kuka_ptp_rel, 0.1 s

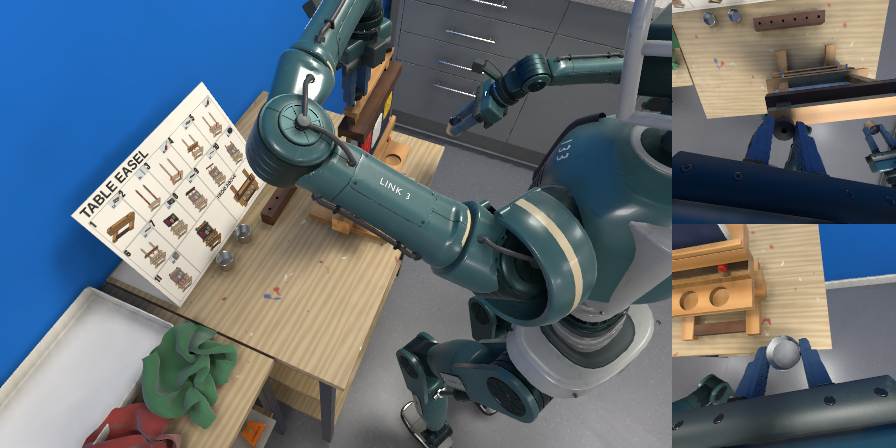R joints 60 57 -74 122 57 -58 25, 456 -144 172, 43 38 -82, 66 -75 0, 37. L joints 123 40 -101 95 116 -98 69, 449 182 409, 0 0 -100, 24 -97 0, 24. Torso joints 418. Base. Camera -62 572 921, 47 -33 -82, -55 -83 1

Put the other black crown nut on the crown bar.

R: GRIP(30.7)
L: PTP_REL {A1 -0.11, A2 0.05, A3 -0.02, A4 0.11, A5 -0.09, A6 0.11, A7 0.04}
L: GRIP(0.2)
